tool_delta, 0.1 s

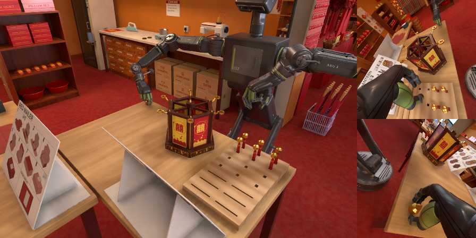R -207 636 1327, 0 100 0, 53 0 -85, 35, tips 15 21 124, 24 71 126, 6 71 126, -10 40 66, -21 39 60. L 296 388 776, 1 100 -1, 97 -1 -24, 24, tips 15 -27 124, 24 -67 125, 6 -66 126, -10 -40 66, -22 -39 60. Base. Camera 626, 0 50 87, 100 0 0

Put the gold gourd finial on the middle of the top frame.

R500500500500500500480t500510500i500489500m500488500r500500500l501500500 L500500500500500500501t500500499i500500500r500500499l500500500 B500500500
